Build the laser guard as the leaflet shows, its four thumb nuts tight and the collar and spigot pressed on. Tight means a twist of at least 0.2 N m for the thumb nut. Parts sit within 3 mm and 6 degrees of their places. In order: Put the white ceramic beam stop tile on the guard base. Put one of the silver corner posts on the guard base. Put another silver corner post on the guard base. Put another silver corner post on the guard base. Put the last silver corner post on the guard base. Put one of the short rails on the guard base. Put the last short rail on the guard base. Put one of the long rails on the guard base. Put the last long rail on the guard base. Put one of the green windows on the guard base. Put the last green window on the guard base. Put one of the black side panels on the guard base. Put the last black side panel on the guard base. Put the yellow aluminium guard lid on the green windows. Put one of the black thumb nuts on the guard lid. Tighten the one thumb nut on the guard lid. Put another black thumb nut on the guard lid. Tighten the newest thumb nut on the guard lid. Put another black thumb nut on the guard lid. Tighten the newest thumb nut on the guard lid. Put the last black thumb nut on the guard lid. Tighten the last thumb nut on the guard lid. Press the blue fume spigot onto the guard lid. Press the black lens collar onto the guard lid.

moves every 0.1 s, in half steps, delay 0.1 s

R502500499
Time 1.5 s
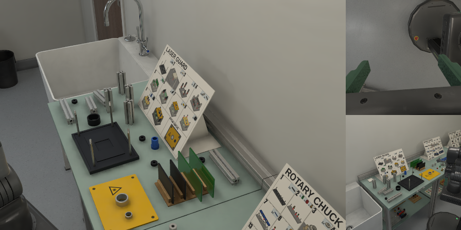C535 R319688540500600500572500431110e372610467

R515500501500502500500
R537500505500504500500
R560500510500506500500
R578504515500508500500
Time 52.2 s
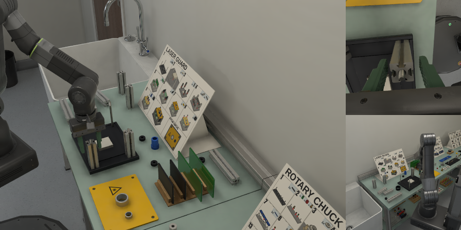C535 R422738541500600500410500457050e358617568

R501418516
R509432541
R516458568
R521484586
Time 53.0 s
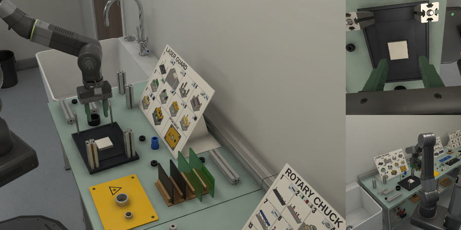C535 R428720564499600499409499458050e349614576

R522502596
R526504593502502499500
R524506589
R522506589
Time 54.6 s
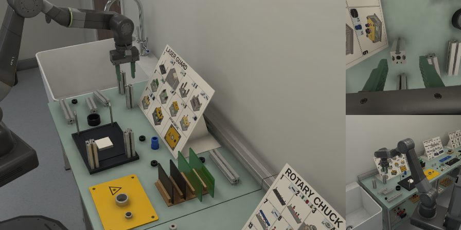C535 R446724640500600500407500462050e369627607

hold
R498498501
hold
R498502501500500500496
R499514498
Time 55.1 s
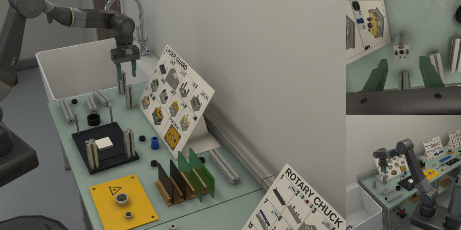C535 R446724642500600500407500462050e369628608

R500530500
R502548499500500500506
R503560501
R502558499
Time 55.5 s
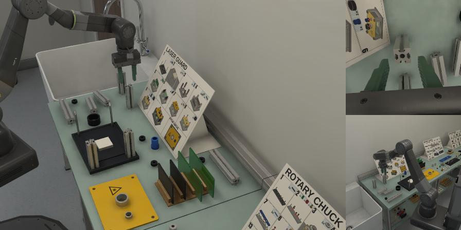C535 R447731643499600500407500462046e371630610

R500546500
R499534498
R499524498
hold
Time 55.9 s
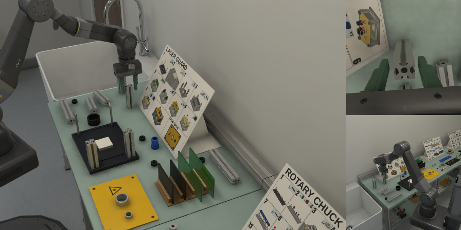C535 R447742643499600500407499462046e375634612

R498502501
hold
hold
R497498497
R495498497
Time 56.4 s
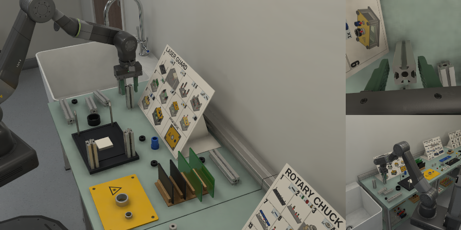C535 R448743643500600500407500462046e376634613

R495496497
hold
hold
hold
R497498499499500498460
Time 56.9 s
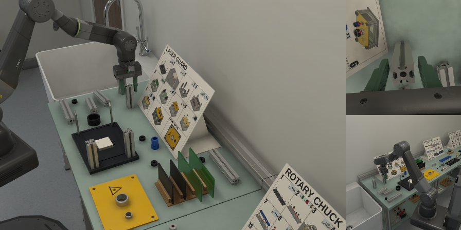C535 R447743642500600500407500462046e376634613

R497498499499500498460
R496498499500500500460
R498498501500500500460
R498498501500500500490
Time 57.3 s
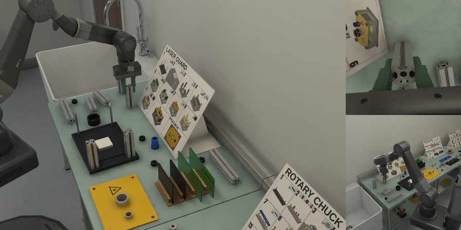C535 R447743642500600500407500462030e375634613

R497498499500500500490
R497498499500500500490
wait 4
R497478499
R498454501
R498430501
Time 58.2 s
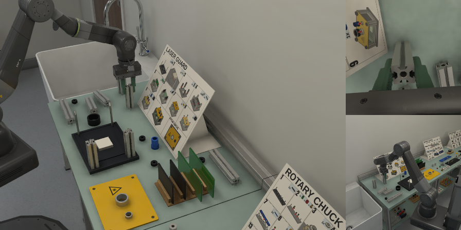C535 R447742642500600500407500462030e375633612

R499418503
R498412501
R498414501
R500414500
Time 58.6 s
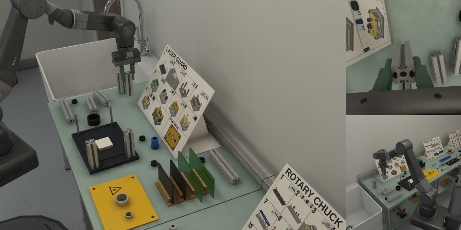C535 R447725643500600500407500462030e370629609

R499416498
R494422483
R486434463
R475458436500498500500
